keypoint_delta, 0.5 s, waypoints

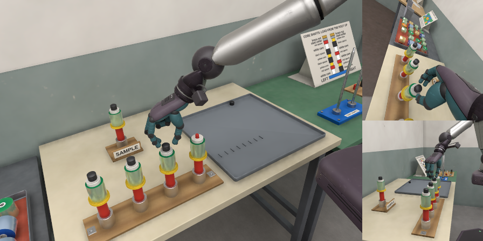R -70 425 574, -2 100 0, -100 -2 -2, 29, tips 14 25 124, 24 69 125, 6 69 125, -10 40 59, -22 40 55. Base. Camera 628, -4 53 84, 100 7 0

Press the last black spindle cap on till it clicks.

R561503622494499475510499531t500500500i500501500m501500501r500500507l501499505
